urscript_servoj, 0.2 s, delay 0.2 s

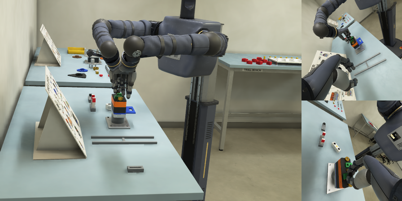R joints 93 1 -102 71 122 -108 -140, 442 7 1022, -3 4 -100, -87 -50 1, 9, tips 15 34 124, 24 57 125, 6 57 125, -10 42 56, -22 42 51. L joints 100 42 -104 56 137 -92 -97, 582 291 1088, 0 0 -100, 34 94 0, 26, tips 14 -26 124, 24 -67 125, 6 -67 125, -10 -40 66, -22 -39 60. Torso joints 752. Base. Camera 1465 1550 1490, -60 -76 -27, -79 60 8
servoj([1.6264, 0.0247, -1.7725, 1.2356, 2.1361, -1.8831, -2.4506]) # right
rq_move(232) # right
set_thumb([0.015, 0.034, 0.124]) # right
set_index([0.024, 0.057, 0.125]) # right
set_middle([0.006, 0.057, 0.125]) # right
set_ring([-0.010, 0.042, 0.056]) # right
set_little([-0.022, 0.042, 0.051]) # right
servoj([1.7424, 0.7386, -1.8212, 0.9794, 2.3918, -1.6137, -1.6995]) # left
rq_move(186) # left
set_thumb([0.014, -0.026, 0.124]) # left
set_index([0.024, -0.067, 0.125]) # left
set_middle([0.006, -0.067, 0.125]) # left
set_ring([-0.010, -0.040, 0.066]) # left
set_little([-0.022, -0.039, 0.060]) # left
set_torso([0.752])
set_base([0.000, 0.000, 0.0000])

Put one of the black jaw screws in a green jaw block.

servoj([1.6213, 0.0258, -1.7743, 1.2393, 2.1314, -1.8776, -2.4495]) # right
rq_move(255) # right
set_thumb([0.017, 0.046, 0.120]) # right
set_index([0.023, 0.051, 0.123]) # right
set_middle([0.006, 0.052, 0.123]) # right
set_ring([-0.011, 0.042, 0.056]) # right
set_little([-0.021, 0.041, 0.052]) # right
rq_move(185) # left
set_little([-0.021, -0.039, 0.060]) # left
